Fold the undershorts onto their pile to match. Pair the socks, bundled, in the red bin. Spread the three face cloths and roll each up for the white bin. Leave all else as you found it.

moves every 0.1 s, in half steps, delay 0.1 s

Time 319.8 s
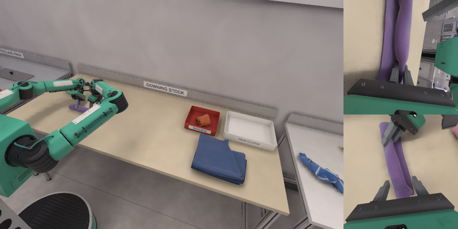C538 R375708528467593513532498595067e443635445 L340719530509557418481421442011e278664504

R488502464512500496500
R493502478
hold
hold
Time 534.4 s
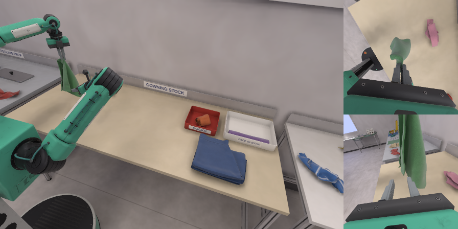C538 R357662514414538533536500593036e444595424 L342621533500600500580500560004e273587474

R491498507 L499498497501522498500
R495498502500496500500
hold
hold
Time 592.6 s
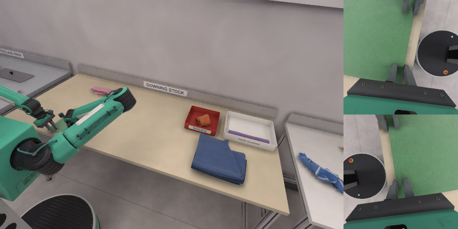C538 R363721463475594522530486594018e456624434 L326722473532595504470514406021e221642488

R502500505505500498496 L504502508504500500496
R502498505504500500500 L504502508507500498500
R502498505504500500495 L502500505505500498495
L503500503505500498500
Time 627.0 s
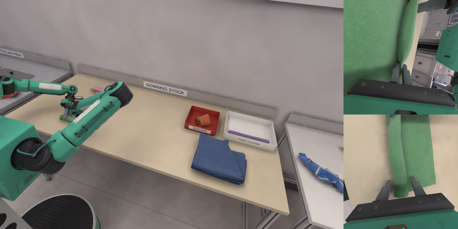C538 R374717486489593536528468591055e452617434 L332719500498560420482421441008e257654500

R499506497
hold
hold
R499498497500500500495
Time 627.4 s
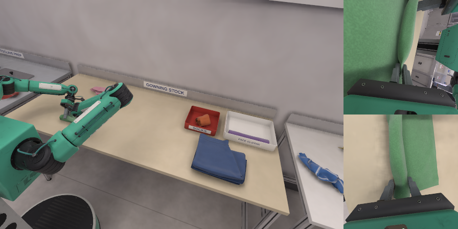C538 R374720486489593536528468591040e452618435 L332719500498560420482421441008e257654500

hold
R501500498
hold
hold
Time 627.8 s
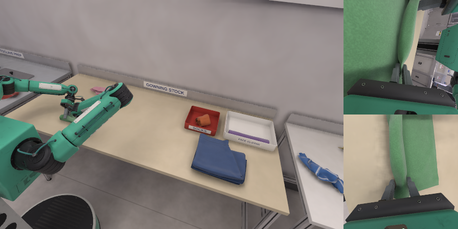C538 R374720486489593536528468591035e452618435 L332719500498560420482421441008e257654500

R499498497502500501496
hold
R499500497500500500500
hold
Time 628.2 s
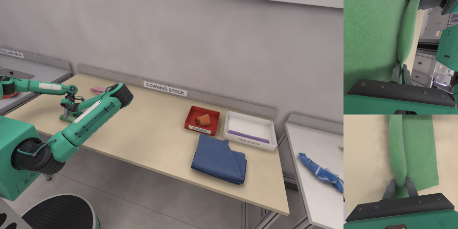C538 R374720486488592537528468590031e452619435 L332719500498560420482421441008e257654500

hold
R500498500500500500496
hold
R499500497
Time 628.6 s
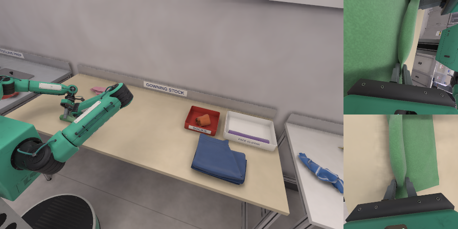C538 R374720486488592536528468590027e452619435 L332719500498560420482421441008e257654500

hold
hold
hold
R501498498500500500492
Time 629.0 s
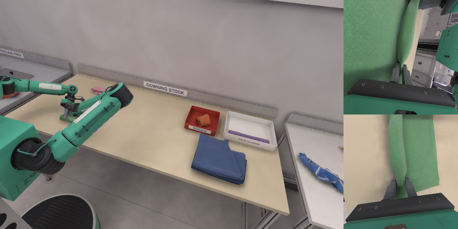C538 R374720486488593536528468590027e452619435 L332719500498560420482421441008e257654500

R501496498
hold
hold
R499498497500500500492
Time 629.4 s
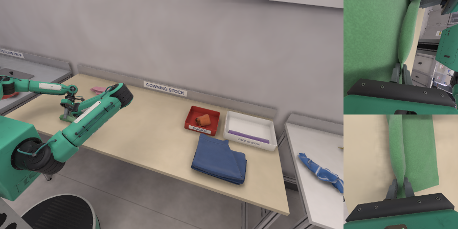C538 R374720486488593536528468590019e452619435 L332719500498560420482421441008e257654500

R499496497
R498496499500500500494
R500496500
R501496498
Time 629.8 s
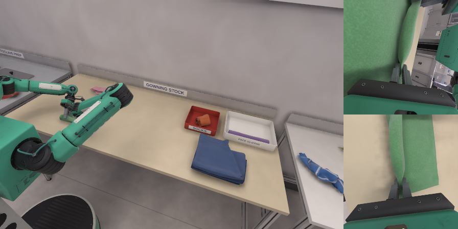C538 R374720486488593536528469591010e452619435 L332719500498560420482421441008e257654500

hold
hold
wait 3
L497490490498500499514
L494482483500500500532
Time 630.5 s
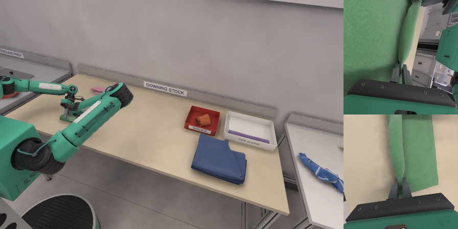C538 R374719486488593536528469591010e452618435 L332719500498560420482421441008e257654500

L493478485
L497482490499500502526
L500486494
L501492498500500500503
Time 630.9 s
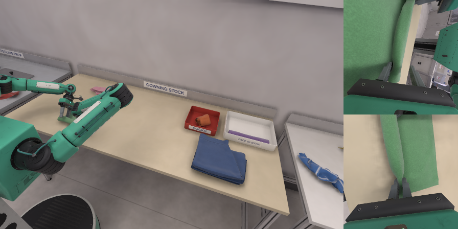C538 R374719486488593536528469591010e452618435 L331715498497560420482421442058e254652499

L502494507508500496500
L505496517515500495503
L507496522517500494500
R499498497500500500500 L509498522517500494500
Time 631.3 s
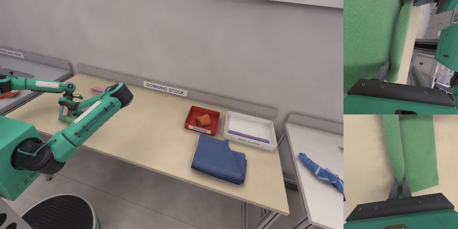C538 R374719486488593536528469591010e452618435 L331714500498564423481424438064e254650499

R499500497488500504500 L506498517519500494500e499478497
R499500497474500507500 L503496510521500495500
R501496498469500510500 L502490505522500493500
R500496500466500511500e506520507 L502488505522500493500
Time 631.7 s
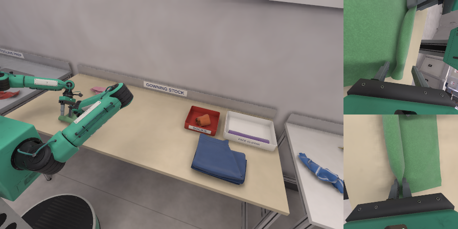C538 R374720486486595527529478593010e452619435 L333714504501574432477434428064e253646499

R501496503466500511500 L503488503522500493500
R501494503466500511500 L503488503522500493500
R502496501466500511500 L500490504520500492500
R500494500466500511500 L500490504520500492500
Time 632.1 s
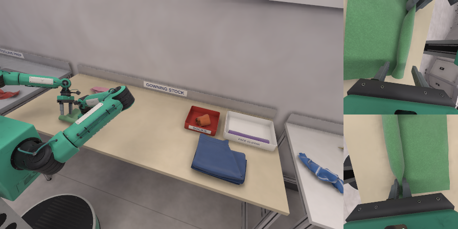C538 R374719487478598503530503595010e454624436 L333712505505583445474448419064e248641497

R500496500471500510500 L501492503524500494500
R500496500476500508500 L501492503526500493500
R501498498478500507500 L501492503527500491500
R498496499479500505500 L501494503527500491497
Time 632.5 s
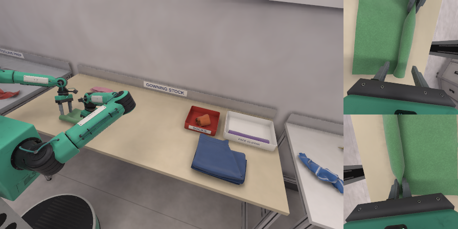C538 R374718487471594483529526592010e454631438 L334710506510591460472464411064e243637496

R500498500479500505500 L501494503527500491497
R500498500480500508500 L501494503527500491500
R501498498480500508500e488520515 L501496503527500491500e483480489
R501496498478500507500 L501496503527500491500
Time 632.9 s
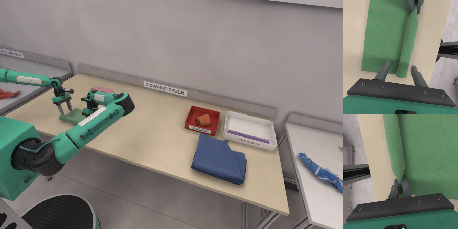C538 R374718488467589469527541587009e453636441 L334709507516596478470484406061e238633493

R500496500478500507500 L499496502526498493500
R500496500478500507500 L500496500526498493500
R500498500476500506500 L500498496522500493500
R502498501474500507500 L499500491515500495500
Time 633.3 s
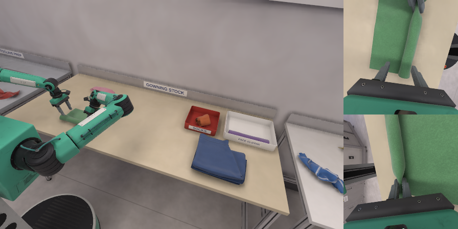C538 R374717488463581456525555580009e450640444 L334709508522598498470505405061e234629491

R500498500471500509500 L496502488511500498500
R500500500471500509500 L495504483510500497503
R502502501471500509500 L494504481510500497500
R502500501476500508500 L494504481510500497500
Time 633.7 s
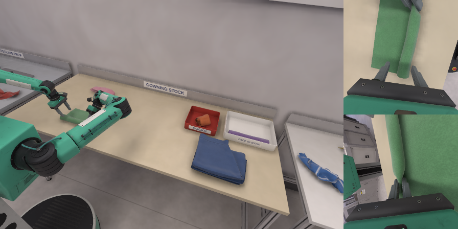C538 R374717488458569441521571567009e446647448 L333710506525597507470515406062e231628489

R501500498485500505500 L497502486507500498500
hold
R501498498497498501500
hold
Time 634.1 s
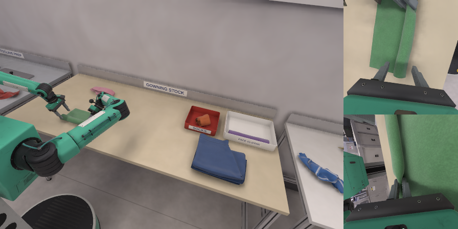C538 R374718489456560433519579559009e444652450 L332710503526596512470520407064e230628489

hold
hold
hold
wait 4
L492510505513500499497
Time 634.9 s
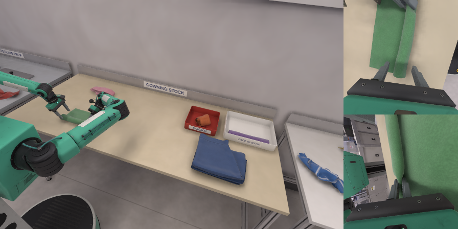C538 R375718489456559433518579558009e443652450 L332710503526596511470519407064e230628489

L486524510523500496500
L490532505518500496500e499510502
L497532501
L500530500
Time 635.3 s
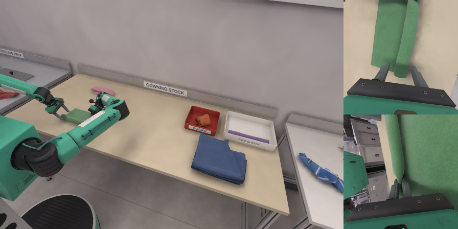C538 R374718489456560433518579558009e443652450 L330715505528593522471530409061e228629488

L501524498500498500484
L501514498
L501506498500500500495
L501502498
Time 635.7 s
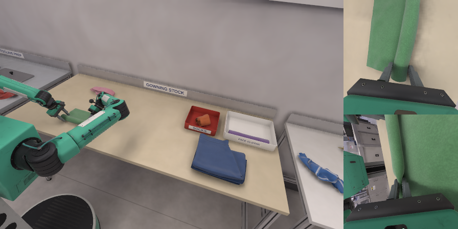C538 R375718489456559433518579558009e443652450 L331720505528593522471530409045e230632490

L499502497
L499500497500500500495
hold
L501500498
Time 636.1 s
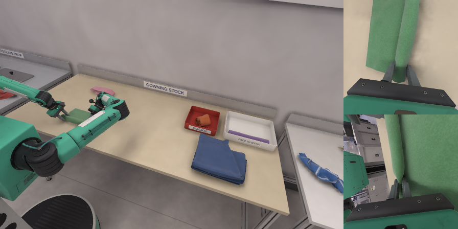C538 R375718489456560433518579558009e443652450 L330721505528593522471530409034e229632490

hold
L501500498500500500496
hold
L501500498500500500490
L501498498
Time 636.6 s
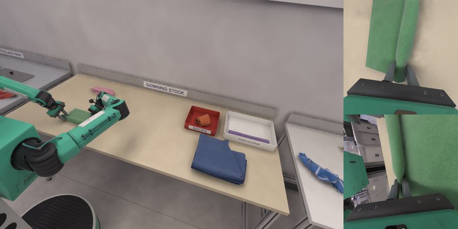C538 R375718489456560433518579558009e443652450 L330721505528593522471530409030e230632490

L501496498500500500490
L501496498500500500490
L499496497500500500492
L499494497
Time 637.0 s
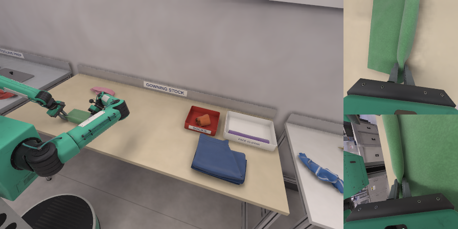C538 R375718489456560433518579558009e443652450 L331721505528593522471530409015e230632490

hold
L501496498
hold
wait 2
R500488489500500500512
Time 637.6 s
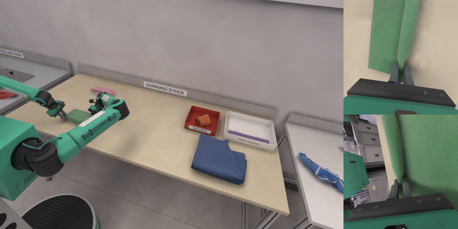C538 R375718489456560433518579558009e443652450 L331720505528593522471530409013e229632490

R498480482500500500530
R495478483
R496484488500500500520
R498488493
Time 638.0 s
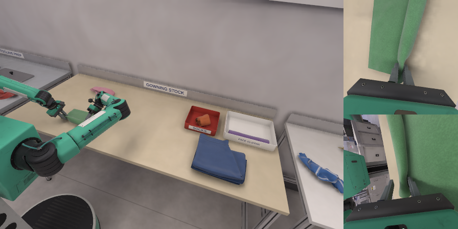C538 R374715487456560433518579558039e445650449 L331720505528593522471530409013e229632490

R501490498500500500504
R504492508507500498500e495486502
R506496517515500495503
R507498522519500494500
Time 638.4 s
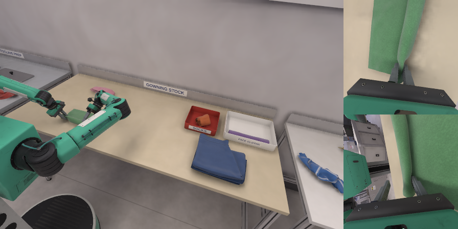C538 R374713487456561434518578560061e445648449 L331720505528593522471530409013e229632490

R507500522519500494500 L499498497499500502500
R507496515519500494500 L499500497487500506500
R505494510519500494500 L500500496475500510500
R502492505521502495500 L501498496469500510500
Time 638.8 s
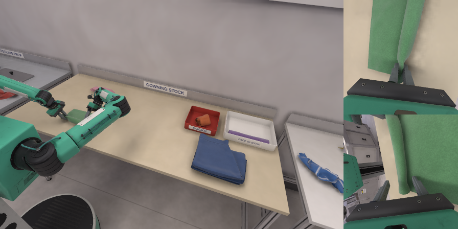C538 R375713492460571443522568570064e446644448 L330720505526595519471527408013e230632490

R502490505522500493500 L503496499467500509500
R502486505522500493500 L502496501466500511500e527506512
R500488504520500492500 L501496503468500512500
R501488503521500495500 L501494503469500510500
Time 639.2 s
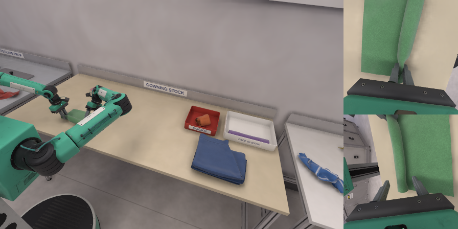C538 R376711493463581455525556579064e448639445 L330720505519598496470502405012e234633492

R501490503521500495500 L502494501469500510500
R503492503524500492500e507470488 L501496498473500509500
R506494502525500490497 L501496498478500507500
R504492501527500491500 L499498497478500507500
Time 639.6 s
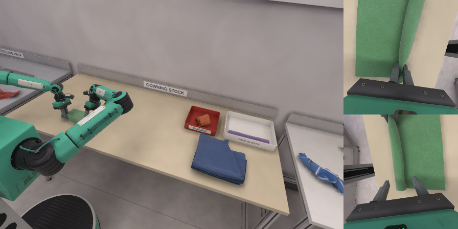C538 R376710494467589468527541587064e451633442 L331719506512596474470479407011e239636494

R504494501527500491500 L500498500478500507500
R506496500527500491500 L500496500480500508500
R508494501527500491500 L500496500481500506500
R506494500527500491500 L501496498481500506500
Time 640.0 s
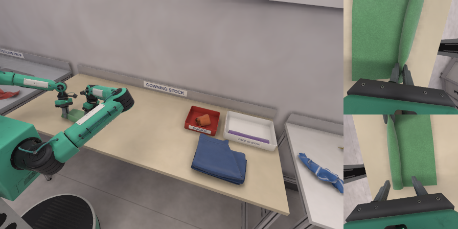C538 R378709495474596487529521593061e453627438 L331719506508591459472463411011e244639496

R504494500527500491500 L499498497478500507500
R504496500527500491500e499468485 L498496499478502507500
R504496500524500492500 L500496500478500507500
R501498496519500494500 L500496500478500507500
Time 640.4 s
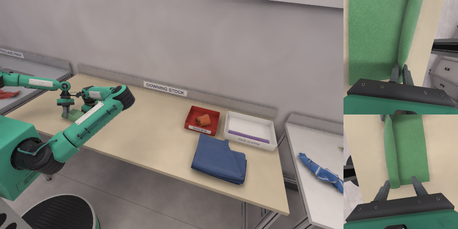C538 R379708496481598506530500595061e454620434 L331718506504584446474449418011e248643498

R498500493515500495500 L500498500476500508500
R497502490512500496500 L502500501473500509500
R497504490510500495503 L502500501471502509500
R499506487510500497500 L500500500471502509500e548528507
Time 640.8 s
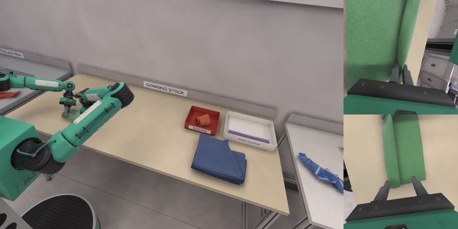C538 R379708495484597518529487595061e454616432 L331718507499573432478433429010e255648499

R497504486510500497500 L499500502475500510500
R497502490507500498500 L500500500485500505500
hold
hold
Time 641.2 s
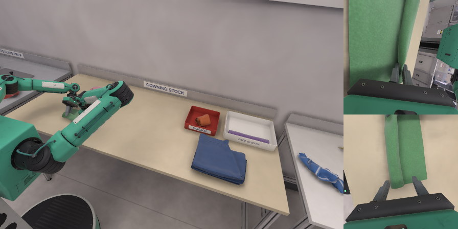C538 R378709493486596524529481594064e453614431 L332719507495560420481421441010e262653500

hold
hold
R492510493510502497500
R486524486517502494500e486504514
R485530488514500497500
